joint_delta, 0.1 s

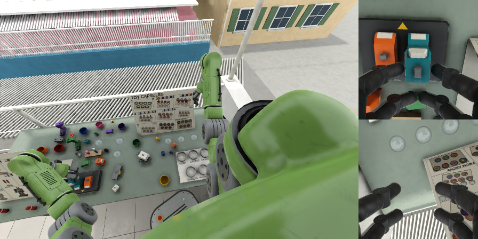R joints 33 -1 76 42 109 160 26, 463 -448 276, 0 0 -100, 65 76 0, 40, tips 19 -28 146, 18 28 146, -18 28 146, -18 -28 146. L joints 20 25 2 75 134 129 1, 541 361 96, 0 0 -100, 40 92 0, 31, tips 18 22 146, 18 -25 146, -18 -9 141, -18 9 141. Torso joints 835. Base. Camera 95 -40 851, 48 -32 -82, -55 -84 0

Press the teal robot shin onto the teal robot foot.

R500500499500500500500501t500500500i500500500m500500500r500500500 L498496515510477535479515t500508500i500493500m500482504r500518504 B500500500
